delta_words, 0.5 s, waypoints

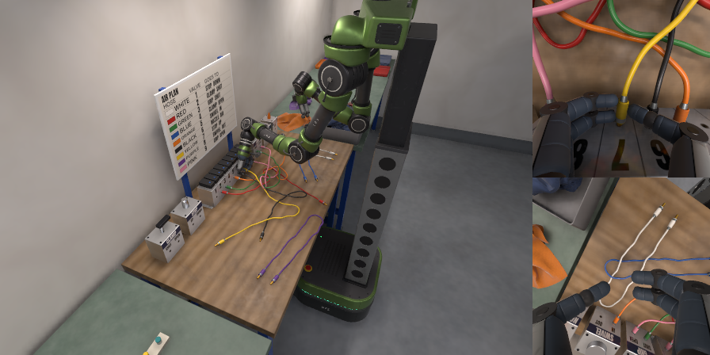R 188 769 1520, 17 98 3, 19 -1 -98, 26, tips 0 -22 129, 12 21 130, -12 21 130. L -132 932 1238, -2 100 -3, -45 -4 -89, 11, tips 0 16 129, 12 -12 130, -12 -13 130. Base. Camera 969, -2 62 78, 100 3 0

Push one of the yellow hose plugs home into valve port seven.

R right 1 near 1t500500500i500500500m500500500 L right 7 down 1 near 3 tipaway 0 open 3t500501500i500498500m500499500 B500500500
